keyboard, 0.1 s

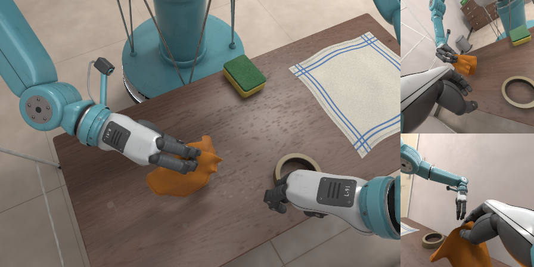R -15 446 198, 78 63 6, 48 -52 -71, 1, tips 15 40 123, 21 56 124, 4 57 124. L 150 461 115, 0 100 0, 94 0 -35, 24, tips 15 -27 124, 21 -67 125, 4 -67 125. Camera 1099, 0 89 46, 100 0 0

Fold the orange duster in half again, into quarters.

R> a2 f5 w7 k4 l1 x1 index 0 -1 0 L> x1
